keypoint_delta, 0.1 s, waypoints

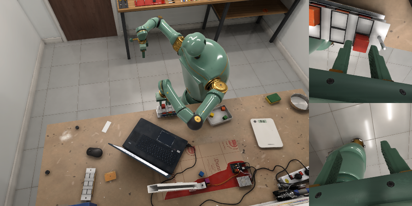R -93 1125 1186, 0 100 0, -16 0 99, 68. L 67 1159 714, 0 100 -2, -99 0 -16, 31. Base. Camera 2036, 0 85 53, 100 0 0

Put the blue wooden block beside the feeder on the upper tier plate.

R501500499 L524474453500499501500499501 B500500500
